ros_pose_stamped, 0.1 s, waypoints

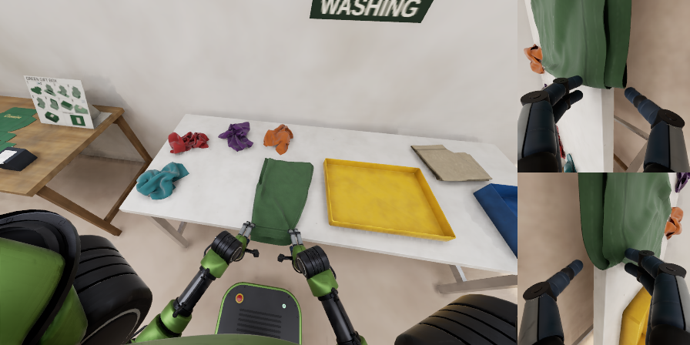R 362 -98 10, 73 19 -65, 64 12 76, 59, tips 0 -39 145, 12 38 147, -12 38 146. L 365 90 12, 72 -22 -65, -64 13 -76, 60, tips 0 39 145, 12 -38 146, -12 -38 146. Base. Head 8 52. Camera 105 10 790, 61 9 -79, 14 -99 0
right_pose: {position: {x: 0.3617, y: -0.0976, z: 0.0099}, orientation: {x: 0.575, y: 0.705, z: 0.335, w: 0.247}}
right_gripper: {position: 0.0595}
right_thumb: {thumb_x: 0.0000, thumb_y: -0.0390, thumb_z: 0.1451}
right_index: {index_x: 0.0115, index_y: 0.0376, index_z: 0.1467}
right_middle: {middle_x: -0.0115, middle_y: 0.0376, middle_z: 0.1463}
left_pose: {position: {x: 0.3652, y: 0.0898, z: 0.0119}, orientation: {x: -0.565, y: 0.712, z: -0.342, w: 0.237}}
left_gripper: {position: 0.0597}
left_thumb: {thumb_x: 0.0000, thumb_y: 0.0390, thumb_z: 0.1450}
left_index: {index_x: 0.0115, index_y: -0.0378, index_z: 0.1465}
left_middle: {middle_x: -0.0115, middle_y: -0.0378, middle_z: 0.1465}
base: {forward: 0.0000, left: 0.0000, turn_left: 0.000}
head: {pan: 0.140, tilt: 0.907}

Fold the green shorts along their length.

right_pose: {position: {x: 0.3664, y: -0.0749, z: 0.0163}, orientation: {x: 0.565, y: 0.712, z: 0.339, w: 0.242}}
right_gripper: {position: 0.0522}
right_thumb: {thumb_x: 0.0000, thumb_y: -0.0345, thumb_z: 0.1451}
right_index: {index_x: 0.0115, index_y: 0.0331, index_z: 0.1467}
right_middle: {middle_x: -0.0115, middle_y: 0.0331, middle_z: 0.1463}
left_pose: {position: {x: 0.3688, y: 0.0696, z: 0.0165}, orientation: {x: -0.559, y: 0.718, z: -0.344, w: 0.231}}
left_gripper: {position: 0.0525}
left_thumb: {thumb_x: 0.0000, thumb_y: 0.0345, thumb_z: 0.1450}
left_index: {index_x: 0.0115, index_y: -0.0333, index_z: 0.1465}
left_middle: {middle_x: -0.0115, middle_y: -0.0333, middle_z: 0.1465}
base: {forward: -0.0002, left: -0.0001, turn_left: 0.000}
head: {pan: 0.145, tilt: 0.906}
